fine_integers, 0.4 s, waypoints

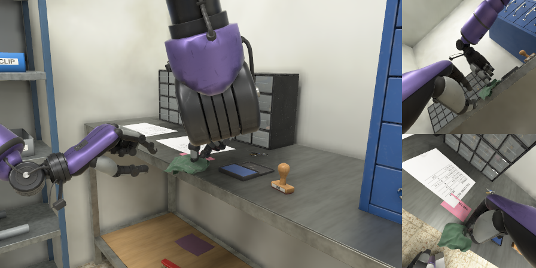R 622 -386 913, -24 29 -93, 66 -65 -38, 0, tips 27 70 215, 29 96 217, 12 79 110, -17 75 98, -39 73 89. L 577 -221 911, 63 -65 -42, -23 36 -90, 19, tips 26 -49 218, 29 -114 220, 9 -76 131, -18 -70 115, -37 -68 104. Camera -349 -502 1207, 97 11 -22, 11 -99 1
62163,-38617,91304,-25537,-10666,1636,0,2713,7036,21534,2872,9568,21705,1159,7862,11009,-1742,7504,9781,-3905,7274,8902,57717,-22096,91098,-7817,21895,-13501,1913,2644,-4941,21783,2895,-11359,21996,931,-7588,13052,-1759,-7043,11522,-3718,-6832,10449

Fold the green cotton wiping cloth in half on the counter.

62169,-38623,91293,-25532,-10664,1632,0,2840,8456,21026,3108,8212,21174,1134,7860,11045,-1752,7521,9814,-3816,7289,8979,56235,-23796,90340,-8124,22028,-13536,1929,2628,-4971,21777,3081,-11433,21997,750,-7586,13049,-1743,-7015,11584,-3715,-6829,10427
